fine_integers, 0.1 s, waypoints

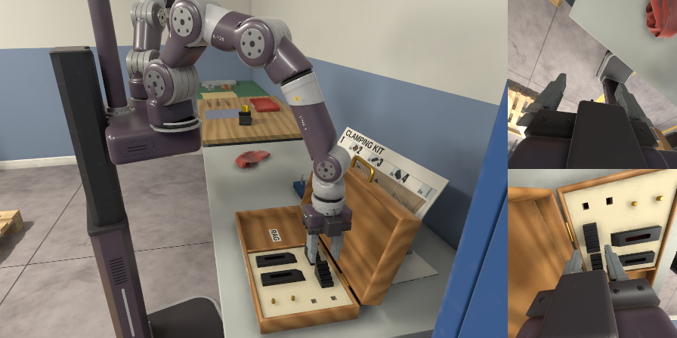R 288 -526 93, 0 0 -100, -96 28 0, 45. L 244 411 254, 0 1 -100, 18 -98 -1, 94. Base. Camera -110 -999 572, 39 83 -40, 90 -44 -1
28849,-52571,9277,18895,-25083,10,4487,24364,41076,25400,-31213,-2818,-81,9400,0,0,0

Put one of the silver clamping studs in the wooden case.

32040,-41762,11127,18890,-25108,-163,4487,24398,41151,25365,-31240,-2821,-66,9400,-9,-74,-2
